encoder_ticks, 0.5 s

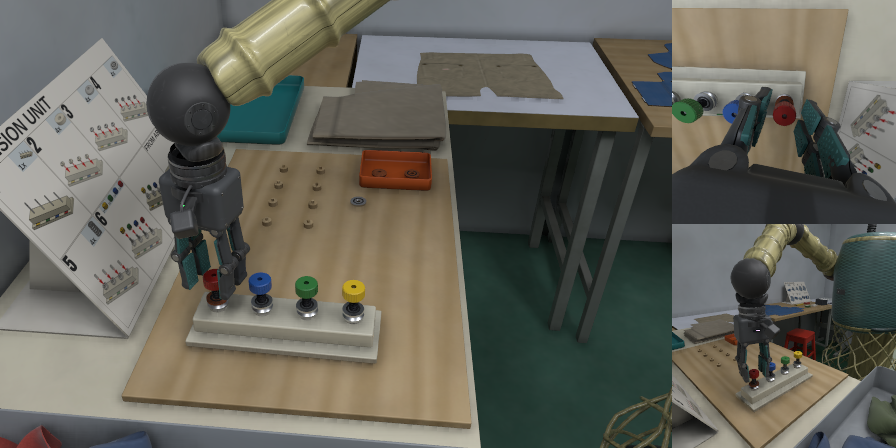R joints 111 -22 44 54 -37 -64 141, 790 354 908, 0 0 -100, 100 8 0, 42. Torso joints 631. Base. Camera 374 843 1426, 36 -73 -58, -90 -44 0
3310,1793,2545,2668,1625,1318,3652,42,631,0,0,2048

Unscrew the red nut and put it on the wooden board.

3310,1793,2545,2667,1625,1318,3651,18,631,0,0,2048
